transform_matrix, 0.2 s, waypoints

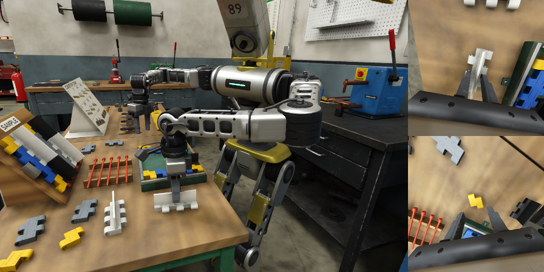R 331 -340 96, 0 0 -100, -95 -31 0, 51. L 465 94 47, 0 0 -100, -49 -87 0, 24. Base. Camera 773 540 412, -64 -69 -34, -74 67 2
right matrix: 0.312 -0.950 0.003 0.331 -0.950 -0.312 0.003 -0.340 -0.002 -0.003 -1.000 0.096; gripper: 0.051
left matrix: 0.871 -0.491 -0.002 0.465 -0.491 -0.871 0.001 0.094 -0.002 0.000 -1.000 0.047; gripper: 0.024
base: 0.000 0.000 0.000

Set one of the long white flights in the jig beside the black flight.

right matrix: 0.312 -0.950 0.003 0.332 -0.950 -0.312 0.003 -0.340 -0.002 -0.003 -1.000 0.097
left matrix: 0.869 -0.495 -0.002 0.465 -0.495 -0.869 0.001 0.093 -0.002 0.001 -1.000 0.036
